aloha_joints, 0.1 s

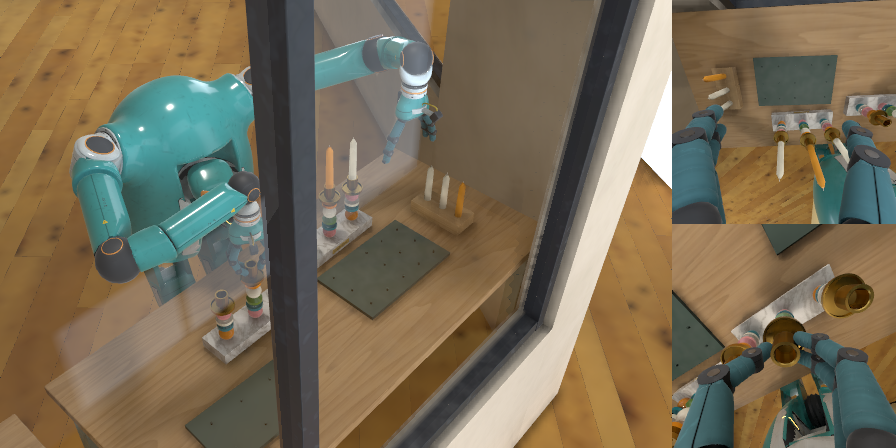R joints 86 44 -61 117 90 -99 -156, 362 -60 206, 0 -1 -100, -41 -91 0, 22, tips 0 -20 145, 12 18 146, -12 19 146. L joints 94 81 -52 89 -76 115 -56, 445 367 394, 0 0 -100, 0 -100 0, 126, tips 0 75 145, 12 -74 147, -12 -74 147. Torso joints 480. Base. Camera 1395 -740 1432, -55 50 -67, 67 74 1
[1.634, 1.410, -0.907, 1.550, -1.333, 2.007, -0.970, 1.00, 0.000, 0.075, 0.145, 0.012, -0.074, 0.147, -0.012, -0.074, 0.147, 1.508, 0.760, -1.066, 2.034, 1.576, -1.728, -2.718, 0.17, 0.000, -0.020, 0.145, 0.012, 0.018, 0.146, -0.012, 0.019, 0.146, 0.480, 0.000, 0.000, 0.000]

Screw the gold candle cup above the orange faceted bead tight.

[1.634, 1.411, -0.907, 1.550, -1.333, 2.007, -0.970, 1.00, 0.000, 0.075, 0.145, 0.012, -0.074, 0.147, -0.012, -0.074, 0.147, 1.505, 0.758, -1.065, 2.032, 1.575, -1.731, -2.335, 0.05, 0.000, -0.012, 0.143, 0.012, 0.012, 0.145, -0.012, 0.012, 0.144, 0.480, 0.000, 0.000, 0.000]
